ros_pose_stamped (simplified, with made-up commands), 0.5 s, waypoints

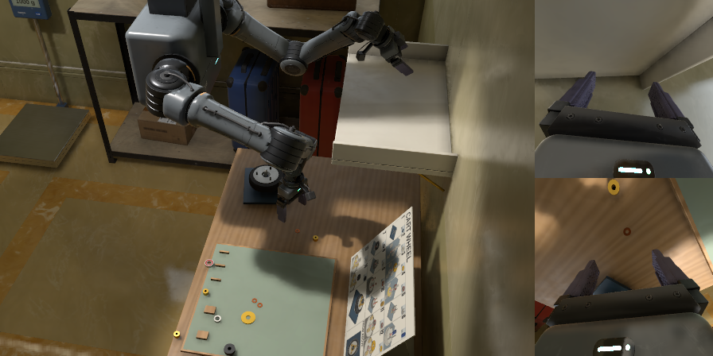R 355 -107 74, 0 0 -100, -53 -85 0, 94. L 662 243 462, 59 38 -71, -22 93 31, 94. Base. Camera 529 -1406 1459, -14 71 -69, 98 18 -2
right_pose: {position: {x: 0.3552, y: -0.1073, z: 0.0735}, orientation: {x: -0.961, y: 0.276, z: 0.001, w: 0.001}}
right_gripper: {position: 0.0940}
left_pose: {position: {x: 0.6624, y: 0.2431, z: 0.4621}, orientation: {x: -0.050, y: 0.923, z: 0.187, w: 0.332}}
left_gripper: {position: 0.0940}
base: {forward: 0.0000, left: 0.0000, turn_left: 0.000}

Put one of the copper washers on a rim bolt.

right_pose: {position: {x: 0.3763, y: -0.1363, z: 0.0543}, orientation: {x: -0.963, y: 0.271, z: 0.000, w: 0.000}}
left_pose: {position: {x: 0.6625, y: 0.2435, z: 0.4622}, orientation: {x: -0.050, y: 0.923, z: 0.187, w: 0.332}}
base: {forward: 0.0000, left: 0.0001, turn_left: 0.000}
